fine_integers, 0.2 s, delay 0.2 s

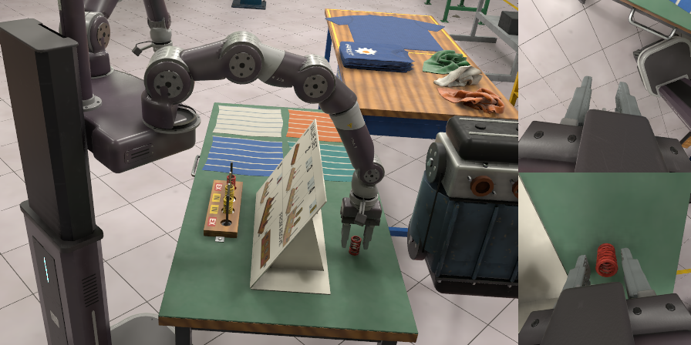R 414 -498 856, 0 1 -100, 70 -72 -1, 45. L 446 384 999, 7 -6 -100, -58 -82 0, 36. Base. Camera -600 -1136 1732, 61 61 -51, 73 -68 6
41385,-49791,85556,-29034,-11820,-15,4543,44634,38381,99873,29620,-9385,1338,3568,0,0,0

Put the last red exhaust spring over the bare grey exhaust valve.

41470,-49957,85572,-29045,-11823,-23,4043,44640,38374,99872,29621,-9385,1335,3568,-1,0,-1
